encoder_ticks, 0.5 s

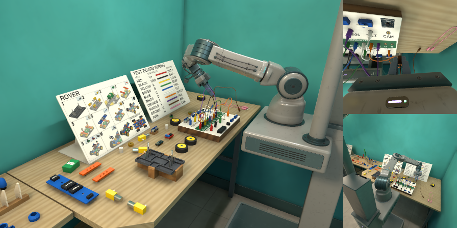R joints -17 73 -66 83 -149 -86 -62, 487 -221 139, -63 -14 -76, 20 -98 1, 10. Torso joints 532. Base. Camera -73 1168 609, 47 -80 -38, -85 -52 2
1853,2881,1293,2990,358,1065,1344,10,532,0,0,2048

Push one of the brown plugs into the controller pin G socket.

1805,2924,1322,3062,390,1089,1383,0,532,0,0,2048
